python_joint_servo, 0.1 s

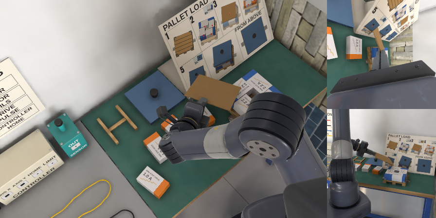R joints -57 40 100 -73 69 46, 454 235 161, 76 -47 -44, 37 -23 90, 2. Torso joints 530. Camera -82 361 1108, 49 -1 -87, -14 -99 -7
arm.servo_j([-0.987, 0.693, 1.738, -1.282, 1.212, 0.803])
arm.gripper.move(0.002)
torso.move(0.530)

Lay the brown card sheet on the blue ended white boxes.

arm.servo_j([-0.909, 0.709, 1.707, -1.218, 1.271, 0.808])
arm.gripper.move(0.000)
